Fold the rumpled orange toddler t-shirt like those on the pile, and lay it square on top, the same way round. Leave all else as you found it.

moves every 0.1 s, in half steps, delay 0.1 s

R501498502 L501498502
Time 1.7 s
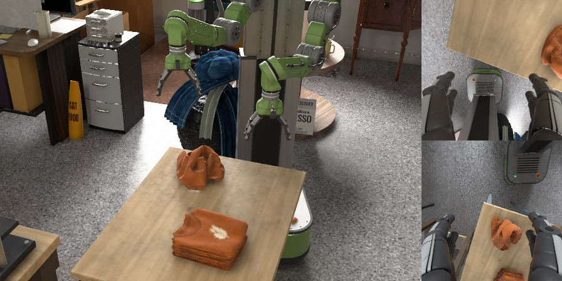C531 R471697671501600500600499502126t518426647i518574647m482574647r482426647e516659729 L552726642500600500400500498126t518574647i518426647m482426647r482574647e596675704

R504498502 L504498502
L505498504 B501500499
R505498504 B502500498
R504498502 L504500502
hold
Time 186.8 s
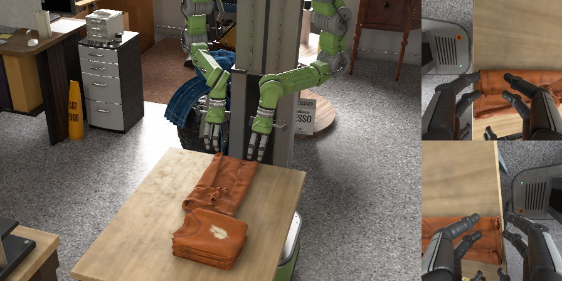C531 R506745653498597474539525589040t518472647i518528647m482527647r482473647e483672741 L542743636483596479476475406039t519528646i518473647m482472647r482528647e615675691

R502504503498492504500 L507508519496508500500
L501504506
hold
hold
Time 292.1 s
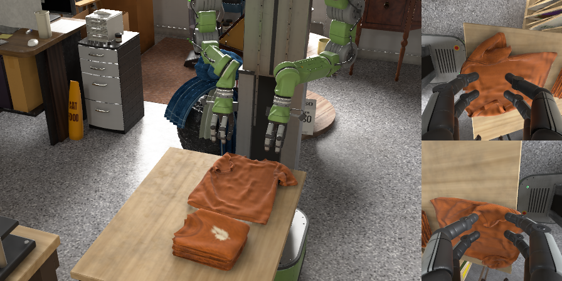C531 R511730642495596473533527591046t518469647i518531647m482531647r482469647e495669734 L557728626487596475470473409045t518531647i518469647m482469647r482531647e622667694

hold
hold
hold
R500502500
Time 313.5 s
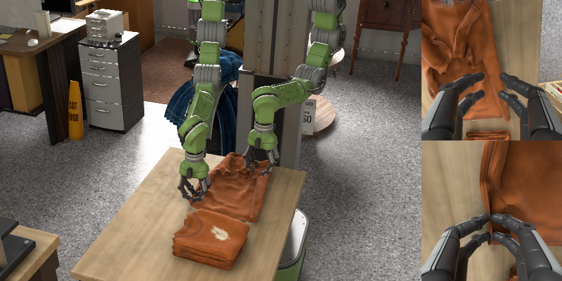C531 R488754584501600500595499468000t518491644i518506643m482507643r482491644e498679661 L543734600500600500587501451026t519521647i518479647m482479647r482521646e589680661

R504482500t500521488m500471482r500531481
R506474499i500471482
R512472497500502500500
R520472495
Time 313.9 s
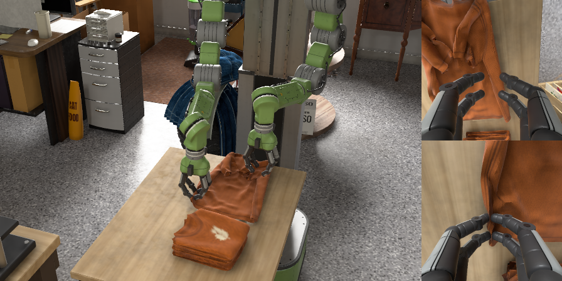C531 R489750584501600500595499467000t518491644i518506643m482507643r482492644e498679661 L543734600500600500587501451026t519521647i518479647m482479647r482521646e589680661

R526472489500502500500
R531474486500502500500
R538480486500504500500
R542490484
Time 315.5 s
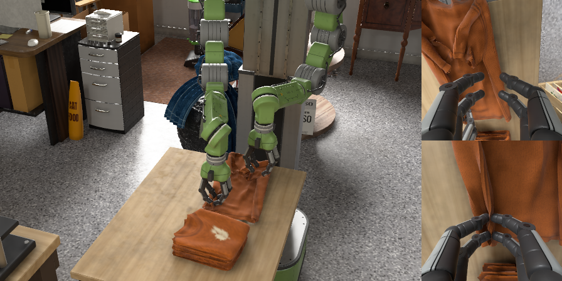C531 R505751577502600500593498462000t518491644i518506643m482507643r482492644e504675654 L543734600500600500587501451026t519521647i518479647m482479647r482521646e589680661

hold
hold
R499498503
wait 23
R504498500
R511498498t500519490i500475485m500474485r500528484
R514498496t500513494i500483491m500481491r500520490
R512496497t500502499i500498499m500497499r500505498
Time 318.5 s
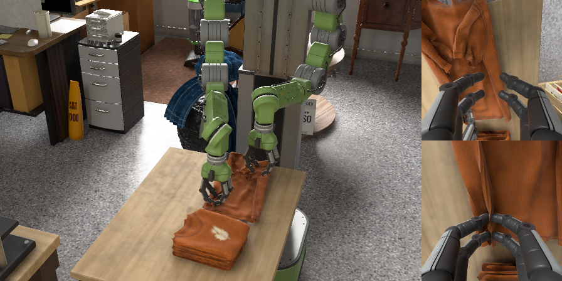C531 R506751577502600500593499462000t518491644i518506643m482507643r482491644e504675654 L543734600500600500587501451026t519521647i518479647m482479647r482521646e589680661

R511494498t500490502i500514503m500512503r500489502
R509490499t500488502i500516503m500515503r500487502
R507480500t500488502i500515503m500515503r500487502 L503500498
R503472501500498500500t500496500i500506501m500507501r500494501 L507500496
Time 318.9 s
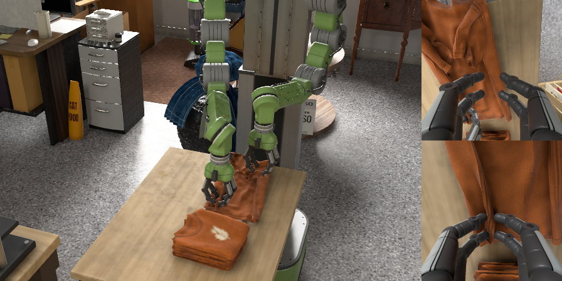C531 R508750576502600500593499462017t518483646i518515646m482515646r482484646e505675653 L543734600500600500587501451026t519521647i518479647m482479647r482521646e589680661

R494470501500486500500m500501500e499496498 L512500493499498498500e500508496
R484474505498476501500t500501500 L516498488499496498500
R477474505498470501500 L519496481500494500500
R475476506499466498500 L520496479500494500500
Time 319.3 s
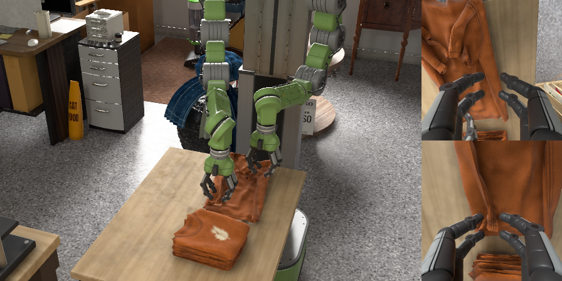C531 R507745576501600499596499471027t518479646i518521647m482521647r482478647e505675654 L545735598500600500588500452026t519521647i518479647m482479647r482521646e589681660

R472478503499464498500 L519498477498494501500
R468486505499464498500r500501500 L515498475498492501500
R464488503497464499500 L508498471500492500500
R463492504497462499500 L502498466500492500500
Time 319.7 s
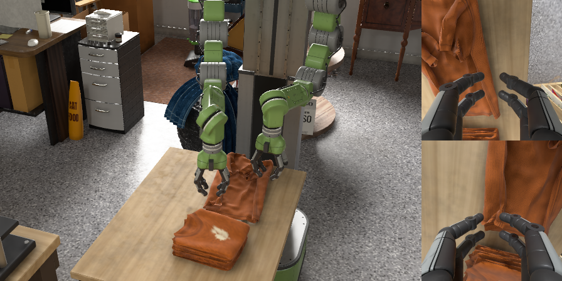C531 R502741577503600499600497496027t518479647i518521647m482521647r482479647e502675655 L549734592499600500590501457026t519521647i518479647m482479647r482521646e589681658

R458494504498460501500 L498502459499490498500
R459498506498460501500 L494504455499490498500
R462498507497460499500 L490506452500490500500
R465496505497460499500 L487506452498490501500
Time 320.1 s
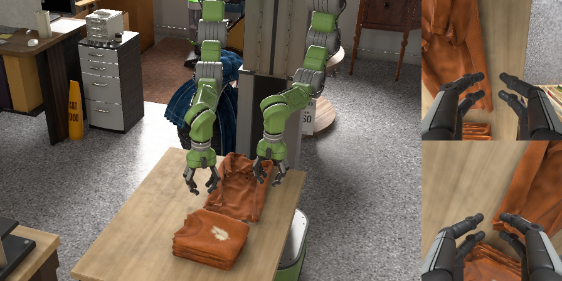C531 R493740578503600498597497524027t518479647i518521647m482521647r482479647e499675656 L549735584500600500593500463026t519521647i518479647m482479647r482521646e586679651

R468496505497460499500 L483506457498490501500
R474498507499460498500 L479508461498490501500
R484500505499460498500 L476508465498492501500
R494498501497460499500 L474508469497492499500
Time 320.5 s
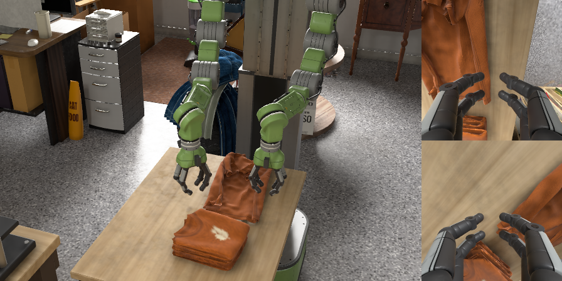C531 R487739578505600498586497552027t518479647i518521647m482521646r482479647e496674657 L545737574500600501595501470026t519521647i518479647m482479647r482521646e581677642

R498498501497460499500 L475510471497492499500
R501498502497460499500 L477512474500492500500
R501498502497462499500 L481512481498492501500
R502498503497464499500 L484512489498494501500
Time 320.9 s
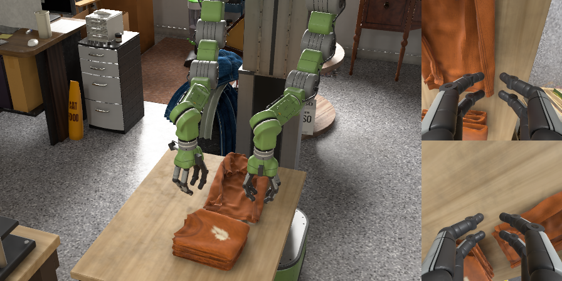C531 R486739578507600498567497574027t518479647i518521647m482521646r482479647e495674657 L540739567500600501597500475026t519521647i518479647m482479647r482521646e577675635

R501498502497466499500 L489514493498496501500
R499498503497466499500 L490514495498496501500
R499498503497466499500 L492514495500496500500
R500498504500470500500 L495508496
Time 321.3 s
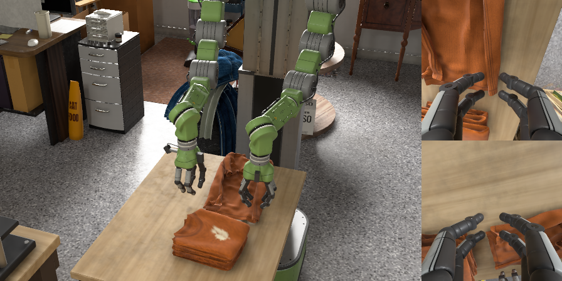C531 R486739579508600498545498589027t518479647i518521647m482521646r482479647e495673657 L537743565500600500598500479026t519521647i518479647m482479647r482521646e575674632

R501498502500482500500
L501500502
hold
hold
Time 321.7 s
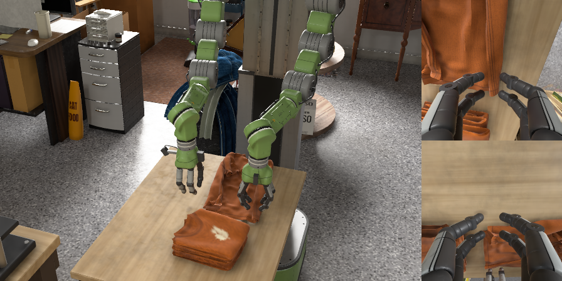C531 R486739579508600499532499595027t518479647i518521647m482521646r482479647e494673656 L536744564500600500598500480026t519521647i518479647m482479647r482521646e574673631

hold
hold
L502510499
L503522498
